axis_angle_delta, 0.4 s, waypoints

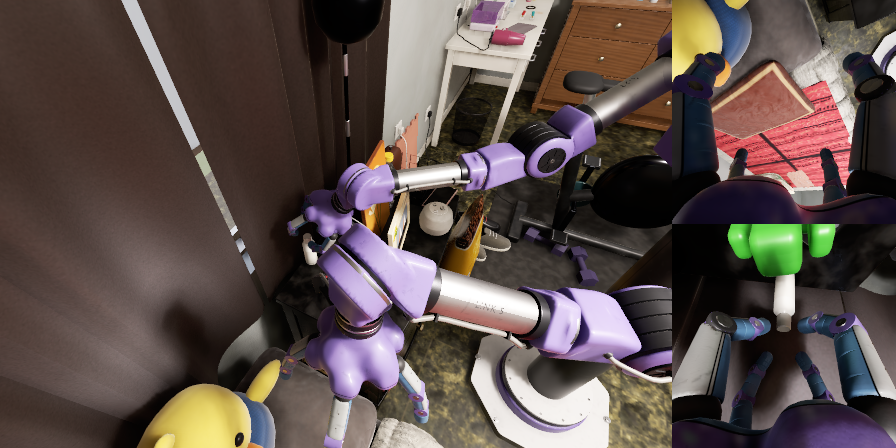R 884 -162 872, 55 -23 -80, 78 47 41, 60, tips 0 -40 179, 40 0 179, 0 40 179, -40 0 179. L 759 298 1007, 8 19 -98, -24 -95 -20, 195, tips 0 110 179, 110 0 179, 0 -110 179, -110 0 179. Camera 743 452 1568, 7 -67 -74, -100 -4 -6

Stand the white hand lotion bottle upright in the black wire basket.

right position: 0.2 -0.1 -4.6; rotation: 0.84 0.16 -0.52 2.1; gripper: 6.1; thumb: 0.0 -0.1 -0.1; index: 0.0 0.0 0.0; middle: 0.0 0.0 0.0; ring: 0.0 0.0 0.0
left position: 0.0 0.0 0.0
